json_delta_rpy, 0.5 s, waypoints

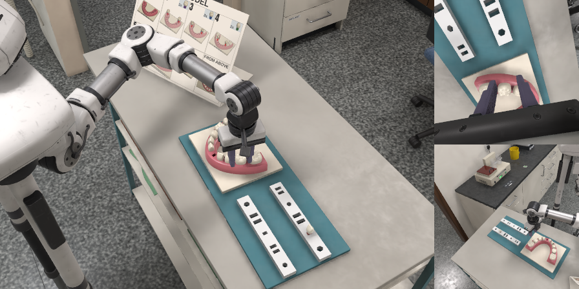R 601 -267 109, 0 1 -100, -89 46 0, 36. Base. Camera -6 -826 1121, 45 48 -76, 72 -70 -1

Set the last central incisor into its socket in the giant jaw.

{"arm": {"position": {"x": 0.6, "y": -194.1, "z": -13.8}, "rotation": {"roll": -0.2, "pitch": -0.3, "yaw": 7.9}}}
